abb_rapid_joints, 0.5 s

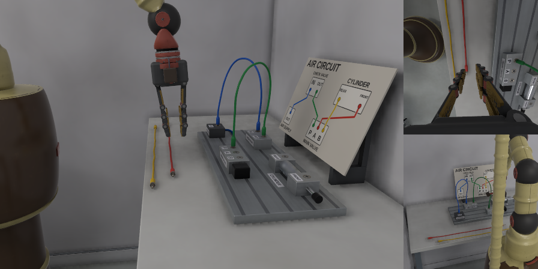R joints 20 9 47 92 -3 28 83, 520 -189 902, 6 -5 -100, 98 -18 7, 28. Torso joints 259. Camera 322 -1012 1138, 30 91 -29, 95 -32 0
MoveAbsJ [20.4,8.5,46.9,91.6,-3.1,28.4,82.8], vmax, fine, tool0;
g_MoveTo 27.7;
Set_torso [259.2];

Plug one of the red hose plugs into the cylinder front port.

MoveAbsJ [18.7,13.4,49.5,88.7,-17.1,27.3,93.2], vmax, fine, tool0;
